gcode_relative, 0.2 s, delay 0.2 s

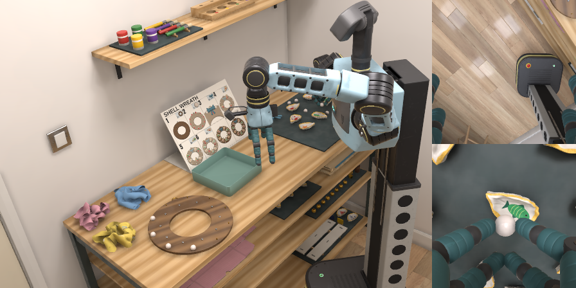R 2 -637 106, -3 -14 -99, 99 -14 -1, 16, tips 19 -15 131, 19 17 131, -19 7 131, -19 -7 131. L 451 356 525, 0 0 -100, 0 -100 0, 112, tips 19 66 131, 19 -66 131, -19 -66 131, -19 66 131. Base. Camera 599 1471 1242, -2 -85 -53, -99 9 -10

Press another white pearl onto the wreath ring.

T1 G91 G1 X45.4 Y17.0 Z0.8 A0.2 B-0.3 C5.6 S0.9
